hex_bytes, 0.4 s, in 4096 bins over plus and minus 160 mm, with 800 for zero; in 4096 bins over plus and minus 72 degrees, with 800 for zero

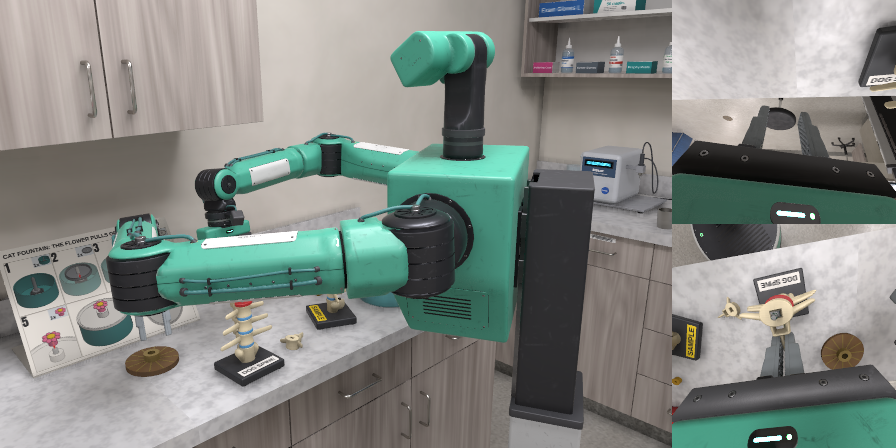R -246 467 1192, 10 99 -10, -73 0 -69, 4. L -377 524 1046, 20 89 -41, 90 0 43, 38. Base. Camera 679, -1 28 96, 100 3 0

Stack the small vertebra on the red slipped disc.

7ED7FF882800800800FFF800800800800800800A87800800800
